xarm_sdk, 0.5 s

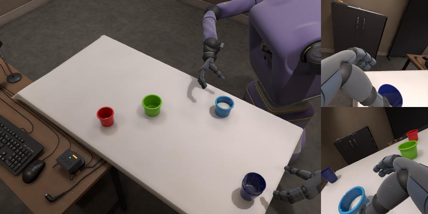R 560 189 116, -31 85 -42, 94 33 -1, 83, tips 17 -11 104, 26 92 107, 7 92 107. L 501 721 187, 60 -52 -61, -65 -76 2, 83, tips 16 11 104, 26 -92 107, 7 -92 107. Camera 935 1015 967, -10 -64 -76, -99 16 0
right.set_servo_cartesian([560.2, 188.8, 116.4, -178.8, -65.2, 108.4])
right.set_gripper_position(850)
right.move_thumb(16.6, -11.3, 104.0)
right.move_index(26.3, 91.8, 106.6)
right.move_middle(7.2, 91.8, 106.6)
left.set_servo_cartesian([501.4, 721.1, 186.6, 178.3, -52.6, -39.1])
left.set_gripper_position(850)
left.move_thumb(16.4, 11.4, 104.0)
left.move_index(26.3, -92.1, 106.6)
left.move_middle(7.2, -92.1, 106.6)

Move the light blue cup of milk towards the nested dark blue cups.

right.set_servo_cartesian([561.2, 184.0, 126.0, -178.7, -65.2, 108.4])
right.move_thumb(16.5, -11.9, 104.3)
right.move_index(26.3, 92.1, 106.6)
right.move_middle(7.2, 92.1, 106.6)
left.set_servo_cartesian([501.6, 721.2, 186.2, 178.3, -52.6, -39.1])
left.move_thumb(16.5, 11.6, 104.0)
left.move_index(26.3, -92.3, 106.6)
left.move_middle(7.2, -92.3, 106.4)
